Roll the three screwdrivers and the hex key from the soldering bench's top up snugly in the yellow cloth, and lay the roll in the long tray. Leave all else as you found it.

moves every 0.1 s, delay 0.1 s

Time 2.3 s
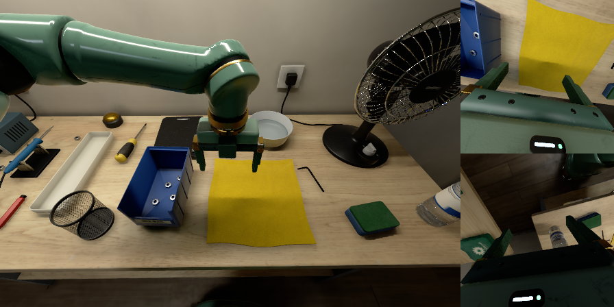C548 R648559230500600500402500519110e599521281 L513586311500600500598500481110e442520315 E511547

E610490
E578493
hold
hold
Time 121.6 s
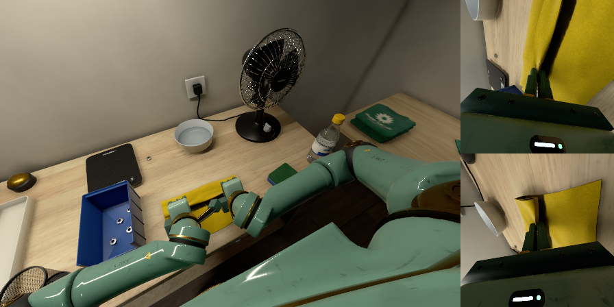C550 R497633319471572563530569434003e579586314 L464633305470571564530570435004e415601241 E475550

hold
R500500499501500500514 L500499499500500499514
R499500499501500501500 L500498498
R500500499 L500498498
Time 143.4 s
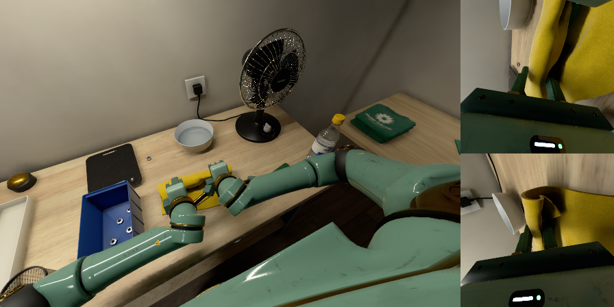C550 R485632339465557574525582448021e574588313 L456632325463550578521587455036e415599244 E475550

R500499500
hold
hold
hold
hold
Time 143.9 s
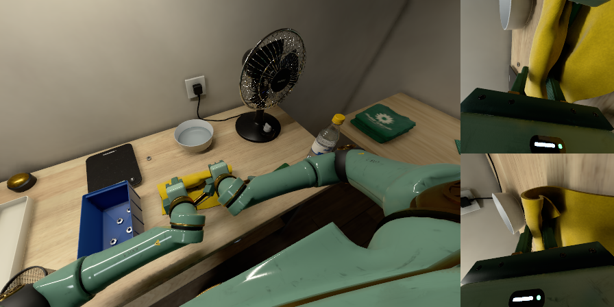C550 R485632339465558574525582448021e574588313 L456632325463550578521587455036e415599244 E475550

hold
hold
hold
hold
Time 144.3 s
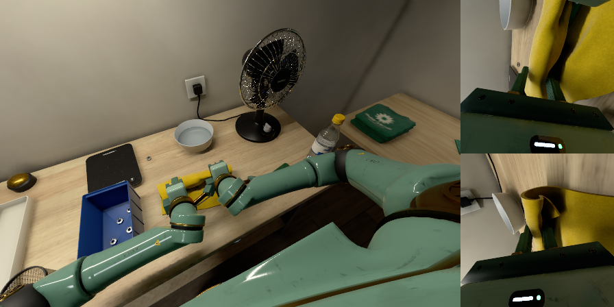C550 R485632339465558574525582448021e574588313 L456632325463550578521587455036e415599244 E475550

hold
hold
hold
hold
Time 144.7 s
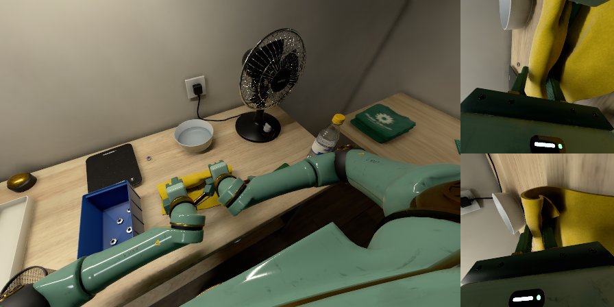C550 R485632339465558574525582448021e574588313 L456632325463550578521587455036e415599244 E475550

hold
hold
hold
hold
hold
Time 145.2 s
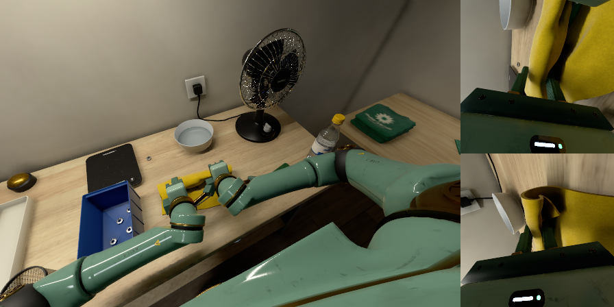C550 R485632339465557574525582448021e574588313 L456632325463550578521587455036e415599244 E475550

hold
hold
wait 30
R500498500498500499500 L501499500498500500500
R500498499496500498500 L501498499496500499500
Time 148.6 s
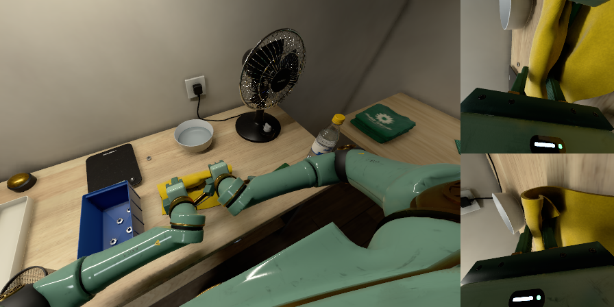C550 R485632339466558574525582448021e574588313 L456632325463550578521586454036e415599244 E475550

R501497498495500497500 L501497498494500497500
R501496497493500497500e499493507 L501497497492501496500
R502497497490500496500 L502497497490501496500
R502498497488500494500 L503497497489500495500e501498504
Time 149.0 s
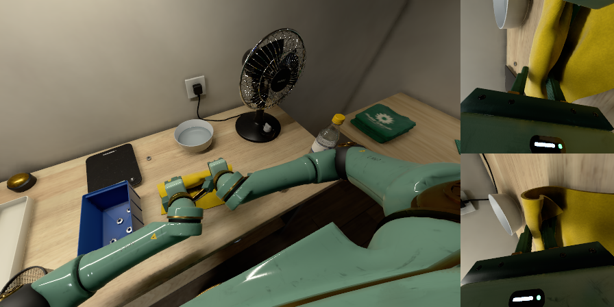C550 R486630338468566568528575440021e574586316 L456631324466560572525580446036e415599245 E475550

R502499496487500493500 L503497496487500494500
R501498495486500493500 L503498495486501494500
R501499495485500493500 L504499495486501494500
R501499496485500493500 L503499495486500494500
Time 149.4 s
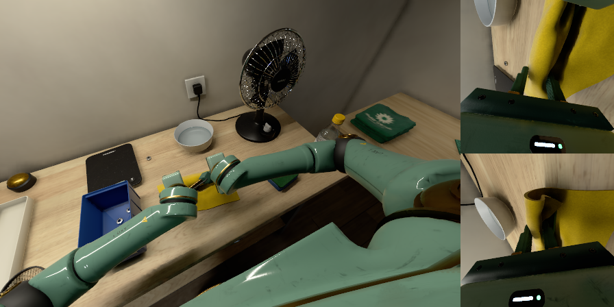C550 R487630336476581553535558427021e571582319 L457630322472576559532565431036e417599246 E475550

R501500496485500494500 L503500495485500493500
R502501496485500494500 L503501496485500493500
R502502496485500493500 L502502497486500494500
R501503496486500493500 L501503497486500494500
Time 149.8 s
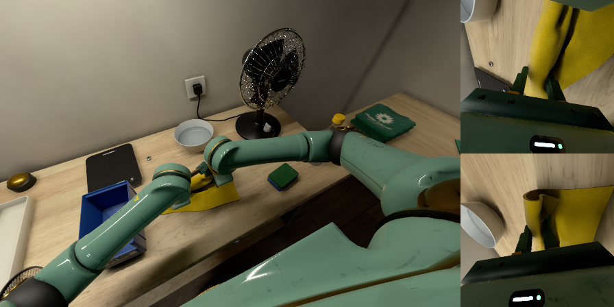C550 R487631335484593533540537416021e568579321 L459631320480590540538544419036e420599249 E475550

R500503496487500494500 L501503497487501494500
R501504497487500494500 L501503497488501494500
R501505497488500495500 L501504497489500495500
R501506498490500495500 L501505498490500495500
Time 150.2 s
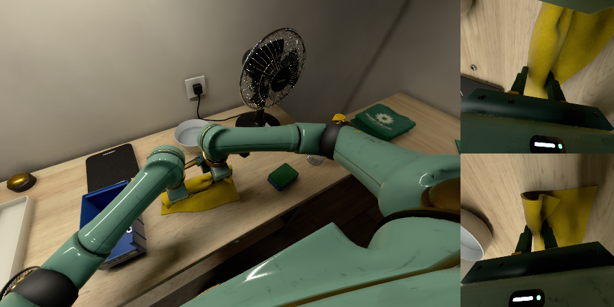C550 R488633333493599513542515411021e563577323 L459632319489597521540524412036e423597252 E475550

R501506499492500496500 L501505499491500496500
R500505499494500497500 L500504500494500497500
R501504499496500498500 L500503500496500498500
R501503499497500499500 L500503499
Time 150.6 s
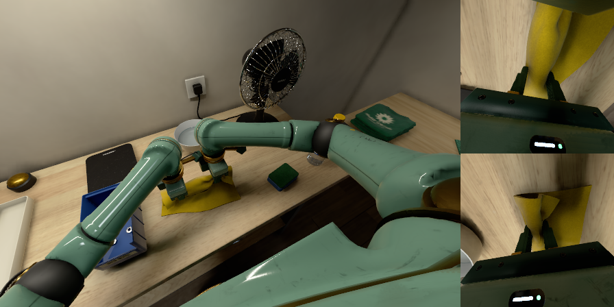C550 R488635333499600502543502410021e561577324 L459635319494599509541511409037e424595255 E475550

R500502499 L500503500499499499500
hold
R500501500500500500500
hold
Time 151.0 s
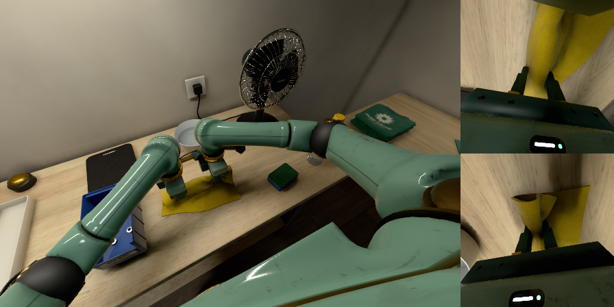C550 R488636333500600500543500410021e560577324 L459635319495600508541509409036e424595255 E475550

R500500500
hold
hold
R500500500500500500514
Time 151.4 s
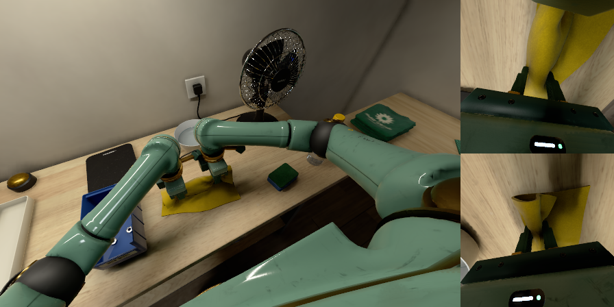C550 R488636333500600500543500410021e560577324 L459634319496600508541509409036e424595255 E475550

R500500500500500500509
hold
hold
hold
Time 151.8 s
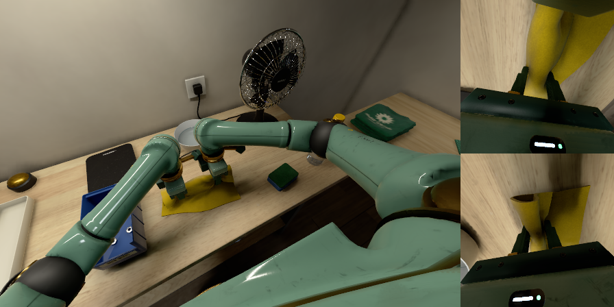C550 R488636333500600500543500410030e560577324 L459634319496600508542509410036e424595255 E475550

hold
hold
hold
R500500500500500500516
hold
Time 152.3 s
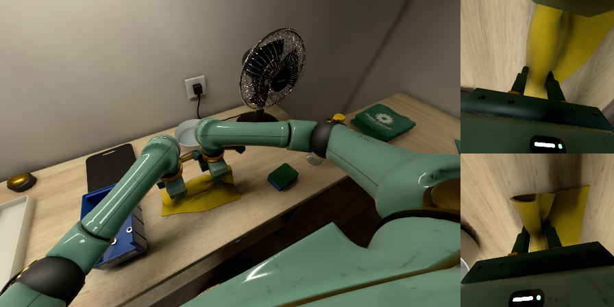C550 R488636333500600500543500410030e560577324 L459634319496600508542509410036e424595255 E475550

hold
hold
hold
hold
hold
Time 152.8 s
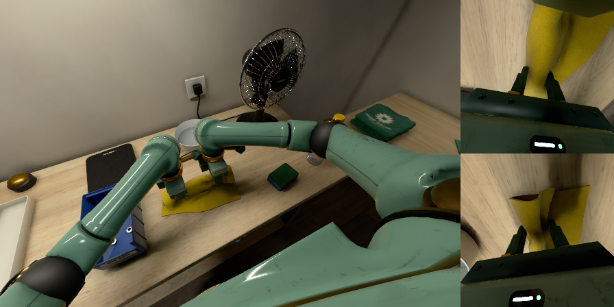C550 R488636333500600500543500410046e560577324 L459634319496600508542509410036e424595255 E475550

hold
hold
hold
hold
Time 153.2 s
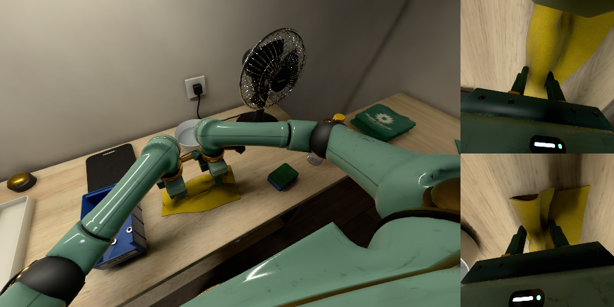C550 R488636333500600500543500410046e560577324 L459634319496600508542509410036e424595255 E475550

hold
hold
hold
hold
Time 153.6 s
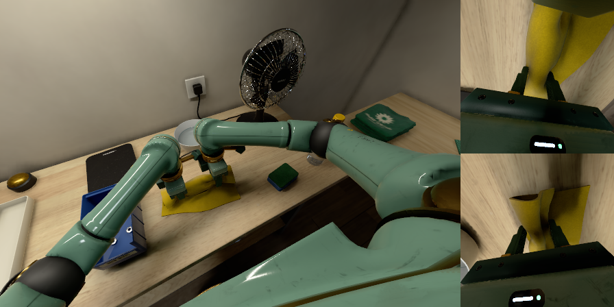C550 R488636333500600500543500410046e560577324 L459634319496600508542509410036e424595255 E475550

hold
hold
hold
hold
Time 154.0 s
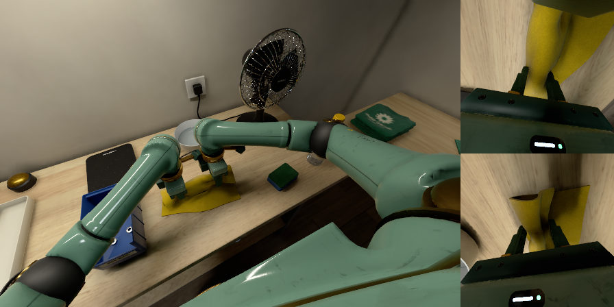C550 R488636333500600500543500410046e560577324 L459634319496600508542509410036e424595255 E475550

hold
hold
hold
hold
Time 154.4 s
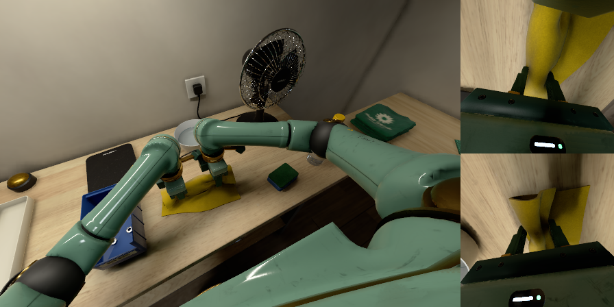C550 R488636333500600500543500410046e560577324 L459634319496600508542509410036e424595255 E475550

hold
hold
hold
hold
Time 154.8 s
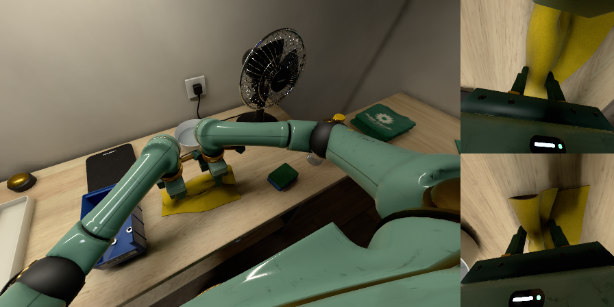C550 R488636333500600500543500410046e560577324 L459634319495600508542509410036e424595255 E475550

hold
hold
hold
hold
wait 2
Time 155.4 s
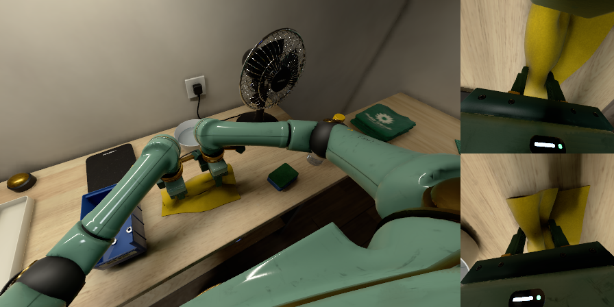C550 R488636333500600500543500410046e560577324 L459635319496600508542509410036e424595255 E475550

hold
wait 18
R500495500 L499503498
R501489500 L499502498
R501483499 L499502498499500501500
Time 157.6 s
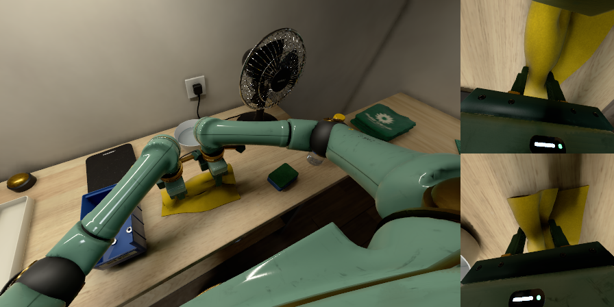C550 R488634333500600500543500410046e560576324 L459635319496600508542509410036e424595255 E475550

R500481499
R500482500 L499501498
R500484499501500500494 L499500499500500501500
R499489495503500501500 L499500499
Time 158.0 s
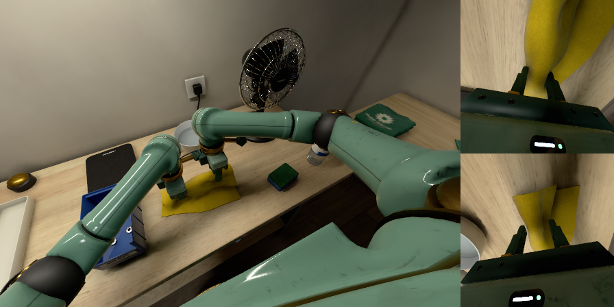C550 R488626333499600500543501410045e561571326 L459634319494600507541509409036e424595255 E475550

R498494489504500502500 L499499499499500501500
R497497483505501502494 L499499499499500502500
R497498478506501502500
R499498479506500502494 L499499499
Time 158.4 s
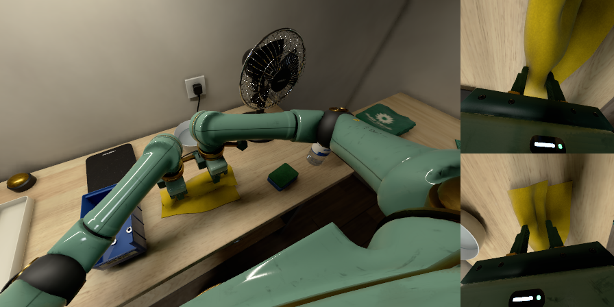C550 R487624326496600508542509410034e561571326 L459634319492600506541509409036e424594256 E475550

R500499483506500503500 L499498499500500501500
R502505488505500502494 L500498499
R503512492504500501500 L501498499
R503516495503500501494 L500498499
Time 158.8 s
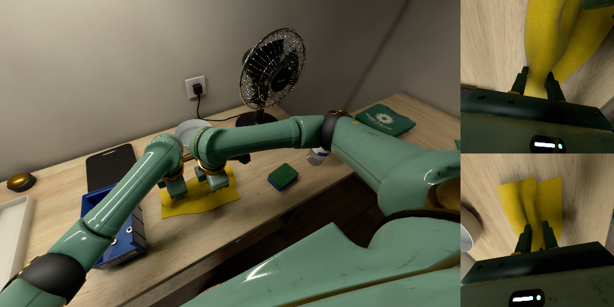C550 R488626320494598516542518411022e563574325 L459634319491599506541509409036e424594256 E475550

R503517496502500502500 L500499499499500501500
R502514498502500501494
R501510499 L500499500
R500506499
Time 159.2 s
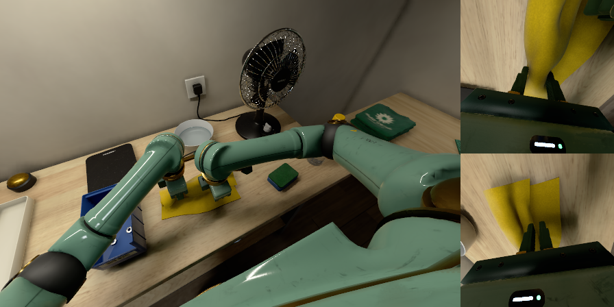C550 R488633319492598519541521411010e564578323 L459633318490599505541509409035e425594257 E475550

hold
hold
hold
hold
hold
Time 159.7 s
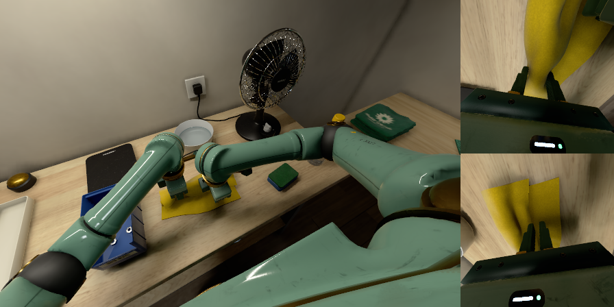C550 R489633319492598519541521411010e564578323 L459633319490599505541509409036e425594257 E475550

R500501500500500501500
R500503499 L500499501
R500505498 L499499503
R501506497 L498499505
R501506497 L497499505
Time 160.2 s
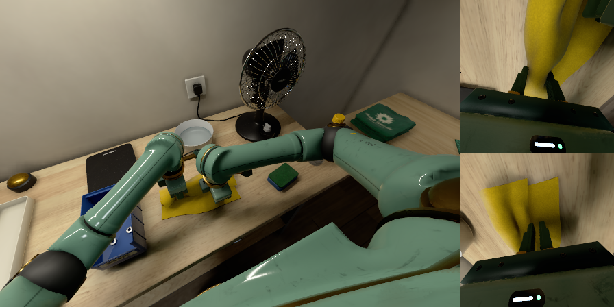C550 R489635319491598519541521411010e565579322 L458633319490599505541509409035e425593257 E475550

R501506497 L498499504
R500505497500499501500 L499499503
R499503498 L499499502
hold
